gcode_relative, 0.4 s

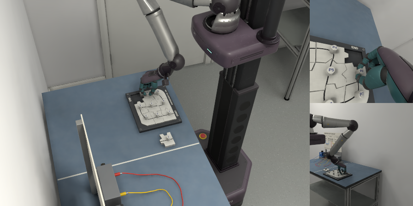R 325 -123 35, 5 -1 -100, 81 -59 5, 1, tips 14 37 123, 19 63 124, 6 43 74, -10 40 67, -22 39 60. Camera 854 1058 1378, -29 -61 -74, -90 43 0

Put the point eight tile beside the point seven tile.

G91 G1 X0.4 Y0.0 Z8.4 A0.0 B0.0 C0.0 S5.7
M100 (thumb) -1.1 -7.7 1.0
M100 (index) -0.1 8.7 1.4
